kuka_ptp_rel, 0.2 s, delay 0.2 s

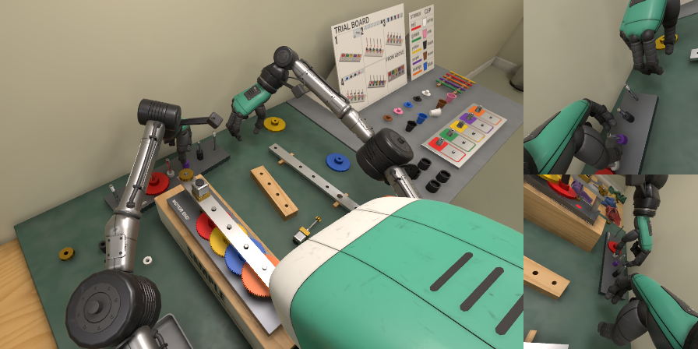R joints 113 32 -65 48 106 -91 -58, 692 -207 78, 0 0 -100, 22 98 0, 39, tips 15 19 124, 25 73 125, 6 73 125, -10 41 63, -21 39 59. L joints 114 9 -72 54 74 -73 12, 724 -27 70, -3 2 -100, -84 54 3, 32, tips 15 -23 124, 24 -70 126, 7 -70 125, -10 -40 66, -21 -39 60. Torso joints 82. Base. Camera 201 189 621, 48 -46 -75, -62 -78 8

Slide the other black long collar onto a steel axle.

R: PTP_REL {A1 0.00, A2 1.56, A3 0.05, A4 0.63, A5 -1.44, A6 1.81, A7 3.72}
R: GRIP(41.8)
R: SET_ring({ring_x 0.0, ring_y 0.0, ring_z 1.0})
L: PTP_REL {A1 0.36, A2 4.20, A3 1.58, A4 4.49, A5 0.57, A6 -2.14, A7 0.13}
L: GRIP(32.5)
